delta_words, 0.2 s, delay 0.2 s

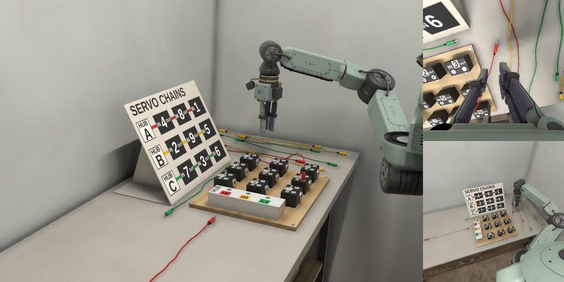R 198 472 1672, 0 100 -1, 65 1 76, 22. Base. Camera 604, 1 30 95, 100 -3 0

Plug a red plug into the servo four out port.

R left 10 down 25 away 18 tipaway 1 cw 11 B500500500
